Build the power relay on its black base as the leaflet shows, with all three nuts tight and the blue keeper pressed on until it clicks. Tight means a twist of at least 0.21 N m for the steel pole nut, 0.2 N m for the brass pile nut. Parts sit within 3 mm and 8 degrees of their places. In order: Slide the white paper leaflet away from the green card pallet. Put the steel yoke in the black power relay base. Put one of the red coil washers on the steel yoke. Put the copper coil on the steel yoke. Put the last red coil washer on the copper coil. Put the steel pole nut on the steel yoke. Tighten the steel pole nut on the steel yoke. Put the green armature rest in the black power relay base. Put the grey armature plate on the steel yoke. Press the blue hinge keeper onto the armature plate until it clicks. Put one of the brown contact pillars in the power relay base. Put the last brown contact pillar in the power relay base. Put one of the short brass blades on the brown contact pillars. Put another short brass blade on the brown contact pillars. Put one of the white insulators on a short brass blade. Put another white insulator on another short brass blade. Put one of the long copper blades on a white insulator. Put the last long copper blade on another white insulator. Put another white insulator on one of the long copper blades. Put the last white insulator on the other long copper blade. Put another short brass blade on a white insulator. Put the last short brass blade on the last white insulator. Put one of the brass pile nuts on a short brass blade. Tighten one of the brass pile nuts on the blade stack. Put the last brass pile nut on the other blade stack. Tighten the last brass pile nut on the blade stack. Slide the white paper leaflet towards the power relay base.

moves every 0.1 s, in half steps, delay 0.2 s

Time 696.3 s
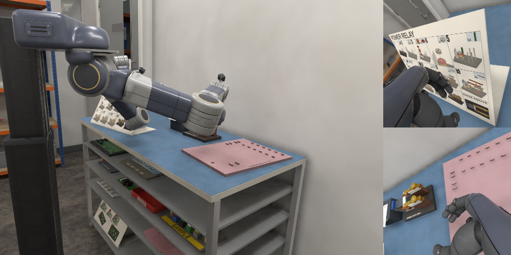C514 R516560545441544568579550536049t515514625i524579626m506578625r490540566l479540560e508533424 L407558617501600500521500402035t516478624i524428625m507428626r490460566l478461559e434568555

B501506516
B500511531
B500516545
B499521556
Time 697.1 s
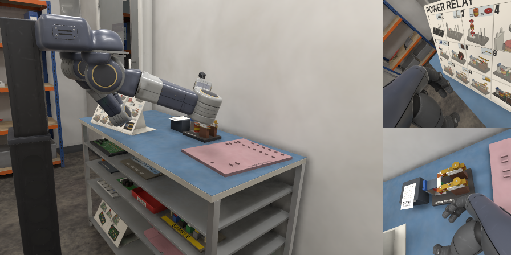C514 R485560584426543551567550555049t515514625i524579626m506578625r490540566l479540560e509533464 L362558625500600500545500411035t516478624i524428625m507428626r490460566l478461559e404568572

B499520557
B499516547
R501498494 B500512533
B500506517
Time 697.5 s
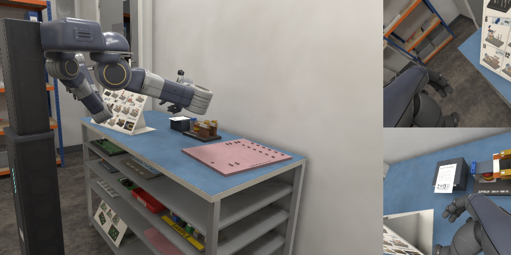C514 R461560604419544538557550565049t515514625i524579626m506578625r490540566l479540560e504533492 L333558625501600500559500419035t516478624i524428625m507428626r490460566l478461559e382568579

hold
hold
hold
hold
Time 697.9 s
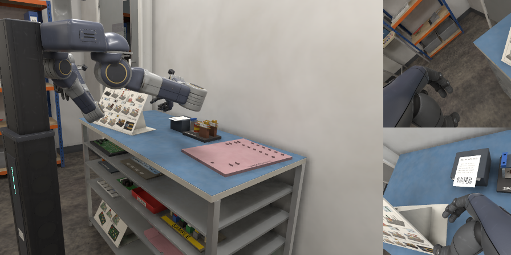C514 R454560609417543535554550567049t515514625i524579626m506578625r490540566l479540560e503533496 L325558623500600500562500422035t516478624i524428625m507428626r490460566l478461559e378568580

hold
hold
hold
hold
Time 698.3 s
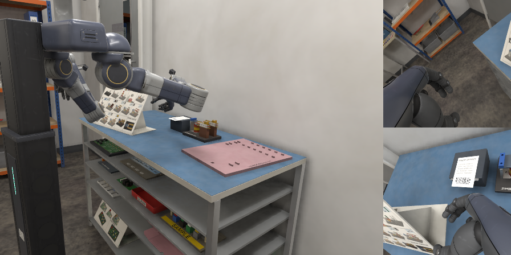C514 R455560609417543535554550567049t515514625i524579626m506578625r490540566l479540560e502533497 L325558623500600500562500422035t516478624i524428625m507428626r490460566l478461559e378568580

R488506505t500505500i500496500m500496500
R473514513i500495500m500495500
R463520520t500505500i500495500m500495500
R457522525t500505500i500494500m500495500
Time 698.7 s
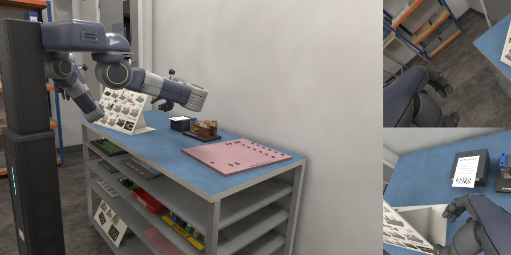C514 R453561610417543535554550567046t515516625i524577626m506577625r490540566l479540560e501534499 L326557623500600500562500422035t516478624i524428625m507428626r490460566l478461559e378568580

R453524525500498500500t500504500i500496500
R454524526t500504499m500498499r500500499e476500537
R453522523t500502500m500499500
R452522521
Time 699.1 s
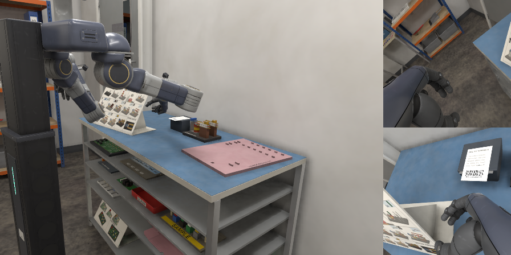C514 R443567616416543534553550568034t515522625i524571626m506571625r490540566l479540560e496535506 L325558623500600500562500422035t516478624i524428625m507428626r490460566l478461559e378568580

R455522518
R458520514
R468516509
R477512506
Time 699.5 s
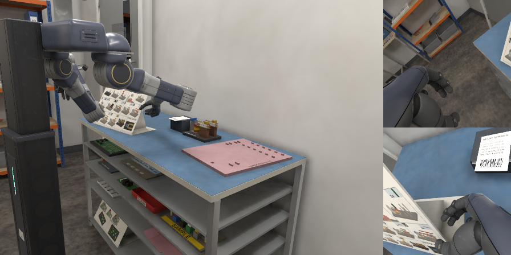C514 R433572621416543534554550568032t515523625i524570626m506570625r490540566l479540560e491537513 L325558623500600500562500422035t516478624i524428625m507428626r490460566l478461559e378568580

R487506502
hold
hold
hold
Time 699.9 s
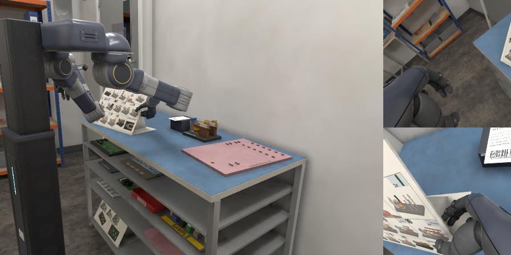C514 R429575623416543534554550568032t515523625i524570626m506570625r490540566l479540560e488537515 L325558623500600500562500422035t516478624i524428625m507428626r490460566l478461559e378568580

Rt500505500i500494500m501495500
hold
Rt500505500i500494500m500495500
Rt500505500i500494500m500495500
Rt500505500i500494500m500495500
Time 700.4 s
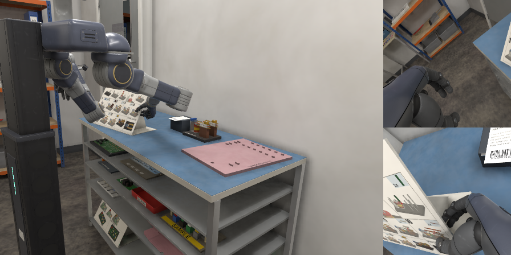C514 R429575623417543534554550568022t515528625i524565626m507566625r490540566l479540560e488537515 L325558623500600500562500422035t516478624i524428625m507428626r490460566l478461559e378568580

Ri500494500m500495500
Rt500505500i500494500m500494500
Rt500505500i500494500m500495500
Rt499505500i500494500m500494500
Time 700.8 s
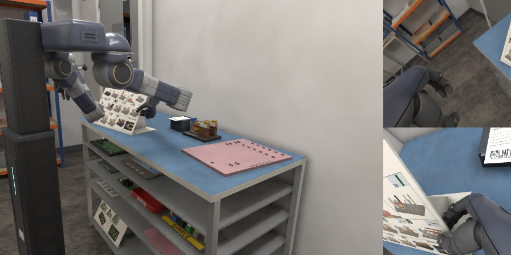C514 R429575623417543534554550568009t515533625i524557626m506559626r490540566l479540560e488537515 L325558623500600500562500422035t516478624i524428625m507428626r490460566l478461559e378568580

Rt499500500i500494500m500494500
Rm500494499
Rt500506498i499497499m500499499
Rt501513497i498496498m499498498r500501498l500500498
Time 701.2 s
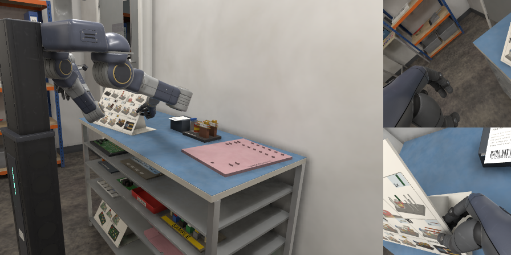C514 R429575623417543534554550568003t515534625i524551626m507552626r490540566l479540560e488537515 L325558623500600500562500422035t516478624i524428625m507428626r490460566l478461559e378568580

Rt502520494i498493497m499496497r500500497
Rt502521492i498492496m499494496l501500497
Ri498490495r500500497
Rt502520492i497489495m500493496r500500497l501500498
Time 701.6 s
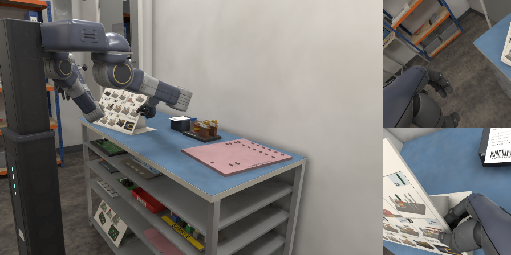C514 R429574623416543534554550568000t515538624i524551626m506551624r490540563l479540558e488537515 L325558623500600500562500422035t516478624i524428625m507428626r490460566l478461559e378568580

Rm500493497l500500498
Rr500500497l500500498
R504498493
R513498485r500501497l500501498
R523498473e520502477
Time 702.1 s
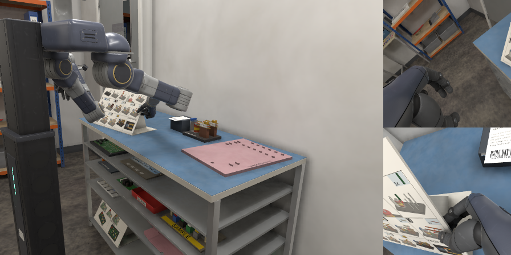C514 R429575623417543534554550568000t515538624i525551625m506551624r490540560l479540555e489537515 L325558623500600500562500422035t516478624i524428625m507428626r490460566l478461559e378568580

R532498464e527502466
R538498459r500501498l500501498e529504461
R539498455502502501500e530504457
R539498455
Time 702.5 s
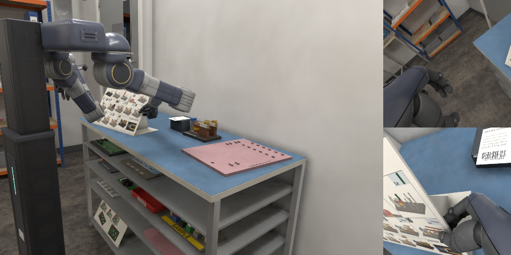C514 R434575617417543534554550568000t515538624i525551625m506551624r490541558l478541553e494538508 L325558623500600500562500422035t516478624i524428625m507428626r490460566l478461559e378568580

R541498456i496489495r500502499
R541498456500500500500
R541500456
R543500455500502500500e519502451
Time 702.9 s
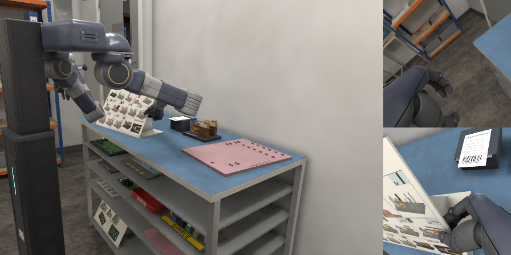C514 R444574607417543536555550567000t515538624i524551625m506551624r490543556l478542551e500540497 L325558623500600500562500422035t516478624i524428625m507428626r490460566l478461559e378568580

R543500455e520500450
R543500455e516504448
R543498455500500500500e511506449
R543498455500502500500e509506449
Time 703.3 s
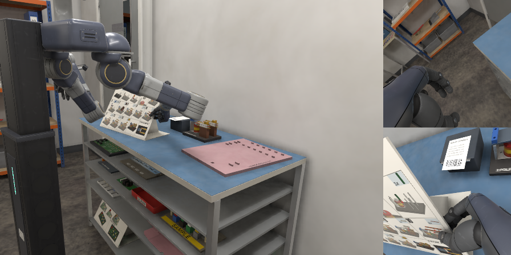C514 R452575599418543537556550567000t515538624i524551625m506551624r490543556l478542551e504541485 L325558623500600500562500422035t516478624i524428625m507428626r490460566l478461559e378568580

R543500455e508506448
R541500454
R539498453500500500500
R541500456
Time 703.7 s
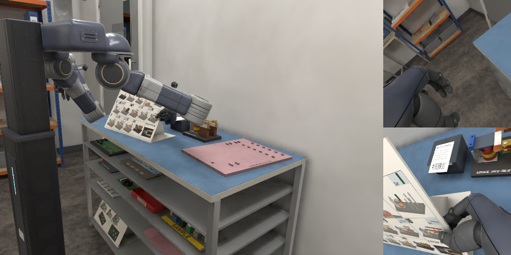C514 R463575588418543538556550566000t515538624i524551625m506551624r490543556l478542551e505542473 L325558623500600500562500422035t516478624i524428625m507428626r490460566l478461559e378568580

R542500458500502500500
R540502458e498502458
R538502459e497500461
R531502466e497500470
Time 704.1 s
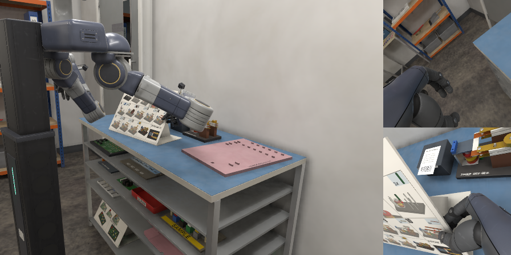C514 R472575579418543539557550565000t515538624i524551625m506551624r490543556l478542551e505543462 L325558623500600500562500422035t516478624i524428625m507428626r490460566l478461559e378568580

R522500475e496502478
R515500484
hold
hold
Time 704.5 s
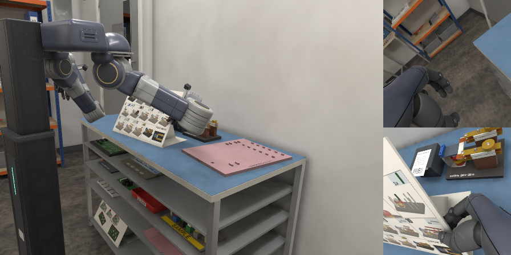C514 R477575573418543538557550565000t516538624i524551625m506551624r490543556l478542551e504544457 L325558623500600500562500422035t516478624i524428625m507428626r490460566l478461559e378568580

Rt500519492m499493496
hold
Rt500510497i498494498m499496498
Rt501500500i500500501m501500500
Rt500499500i500502500m500502500
Rt500498500i500503500m500503500
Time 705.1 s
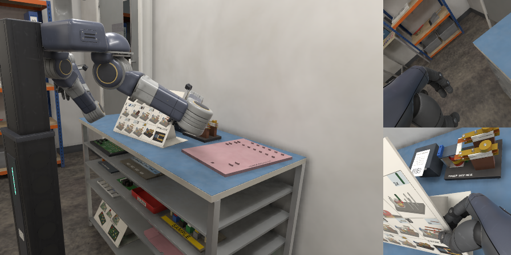C514 R477575573418543538557550565000t516536625i524552626m507552624r490543556l478542551e504544457 L325558623500600500562500422035t516478624i524428625m507428626r490460566l478461559e378568580

Rt500497500i500505500m500504500
Rt499493499i500511500m500509500r500499502l500499501
Rt499484499i500519500m500517501r500497503l500499504
Rt499488500i500516500m500516501r500498506l500499503
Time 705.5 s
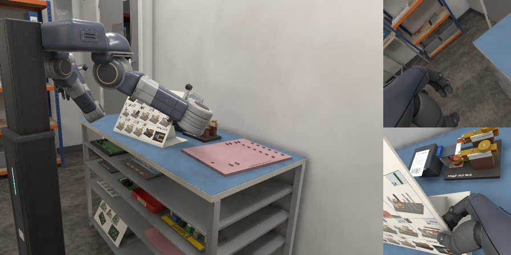C514 R478575573418543538557550565008t516533625i524556626m506556624r490543556l478541551e504544457 L326557623500600500562500422035t516478624i524428625m507428626r490460566l478461559e378568580

Rr500499504l501499505
Rr500500503l500500503
Rr500501504l500500503
Rl500500502
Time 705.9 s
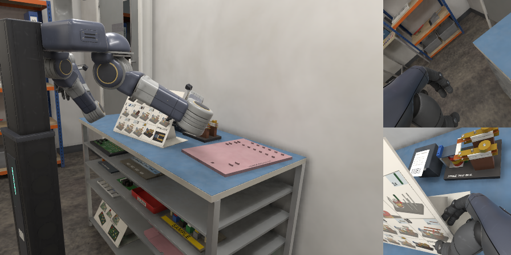C514 R477575573418543538557550565036t515521624i524572626m507572625r490541562l478540556e504544457 L326557623500600500562500422035t516478624i524428625m507428626r490460566l478461559e378568580

Rr500500502
Rr500500502
R506496494r500499501l501500501
R519488487
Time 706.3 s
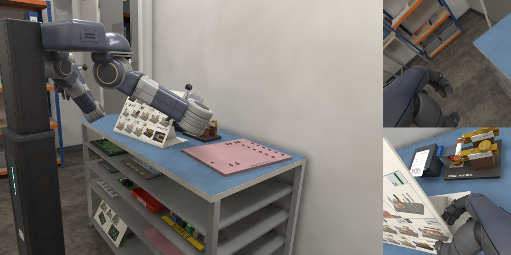C514 R477575573418543538557550565036t515521625i524572626m507572625r490541565l478540558e504544457 L326557623500600500562500422035t516478624i524428625m507428626r490460566l478461559e378568580

R529482480l500499501
R535478473l500499501
R538476470
R537472469
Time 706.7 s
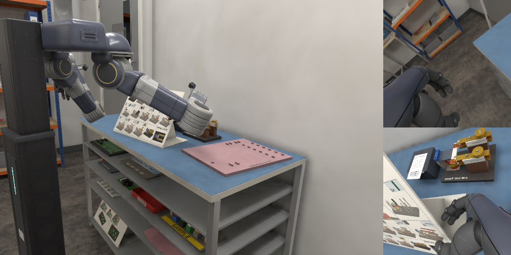C514 R485571568418543539557550565036t515521625i524572626m507572625r490540566l479539560e504543453 L326557623500600500562500422035t516478624i524428625m507428626r490460566l478461559e378568580

R533472468e503484478
R530470469500500500500
R528470469
R529470467
